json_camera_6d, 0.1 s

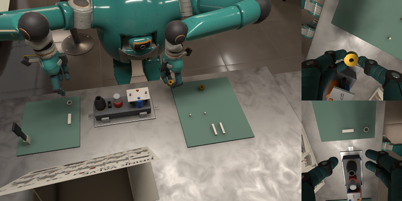R -296 -55 785, 0 57 82, -14 -82 56, 48, tips 0 -33 146, 12 32 146, -12 32 147. L 77 -73 903, 0 57 82, 56 68 -47, 18, tips 0 19 145, 12 -17 146, -12 -15 146. Base. Camera 821, 1 -57 -82
{"right": {"position": [-0.296, -0.055, 0.785], "rotation": [-0.990, 0.118, -0.080, -0.143, -0.815, 0.561], "gripper": 0.048, "thumb": [0.000, -0.033, 0.146], "index": [0.012, 0.032, 0.146], "middle": [-0.012, 0.032, 0.147]}, "left": {"position": [0.077, -0.073, 0.903], "rotation": [0.830, -0.456, 0.321, 0.557, 0.682, -0.474], "gripper": 0.018, "thumb": [0.000, 0.019, 0.145], "index": [0.012, -0.017, 0.146], "middle": [-0.012, -0.015, 0.146]}, "base": [0.000, 0.000, 0.000]}

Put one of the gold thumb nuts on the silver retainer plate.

{"right": {"position": [-0.296, -0.055, 0.785], "rotation": [-0.990, 0.118, -0.079, -0.143, -0.815, 0.561], "gripper": 0.048, "thumb": [0.000, -0.033, 0.146], "index": [0.012, 0.031, 0.146], "middle": [-0.012, 0.032, 0.147]}, "left": {"position": [0.053, -0.074, 0.886], "rotation": [0.739, -0.552, 0.387, 0.674, 0.607, -0.421], "gripper": 0.003, "thumb": [0.000, 0.014, 0.143], "index": [0.012, -0.012, 0.145], "middle": [-0.012, -0.010, 0.145]}, "base": [0.000, 0.000, 0.000]}
